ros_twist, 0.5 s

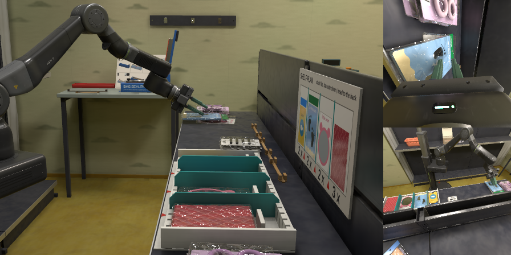R 747 -424 44, 37 -79 -48, 20 -44 87, 21. Base. Camera -819 -1061 342, 89 39 -22, 40 -92 0

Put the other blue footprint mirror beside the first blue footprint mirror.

twist: {linear: {x: -0.012, y: 0.024, z: 0.017}, angular: {x: -0.08, y: -0.04, z: 0.00}}
gripper: {position: 0.021}
cmd_vel: {linear: {x: 0.000, y: 0.000}, angular: {z: 0.000}}
